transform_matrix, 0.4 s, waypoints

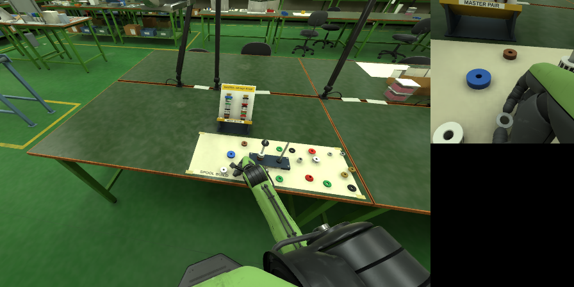R 489 -253 13, 31 30 -90, 68 -73 -1, 11, tips 17 28 107, 17 65 108, 6 43 74, -10 40 66. Base. Head -18 48. Camera 125 -25 663, 64 -21 -74, -31 -95 0
matrix: 0.662 0.680 0.315 0.489 0.611 -0.733 0.300 -0.253 0.434 -0.006 -0.901 0.013; gripper: 0.011; thumb: 0.017 0.028 0.107; index: 0.017 0.065 0.108; middle: 0.006 0.043 0.074; ring: -0.010 0.040 0.066
base: 0.000 0.000 0.000
head: -0.316 0.836

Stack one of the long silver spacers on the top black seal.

matrix: 0.662 0.680 0.316 0.489 0.610 -0.733 0.300 -0.253 0.435 -0.006 -0.900 0.011; gripper: 0.009; thumb: 0.017 0.030 0.107; index: 0.018 0.062 0.108; middle: 0.006 0.043 0.073
head: -0.314 0.834
